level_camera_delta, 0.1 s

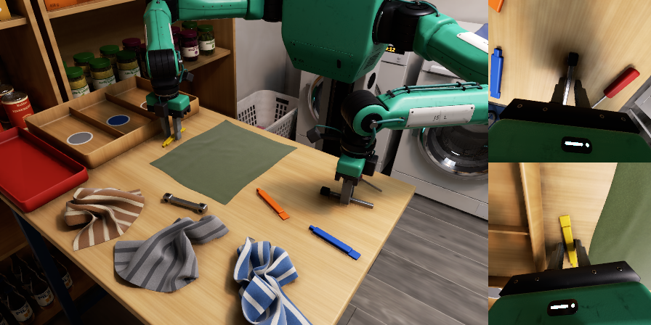R -210 536 896, 0 100 0, 92 0 -38, 24. L 229 537 624, 0 100 0, 47 0 88, 20. Base. Camera 551, 0 58 81, 100 1 0

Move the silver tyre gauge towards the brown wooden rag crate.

R501500500500500500497 L500500500500500500497
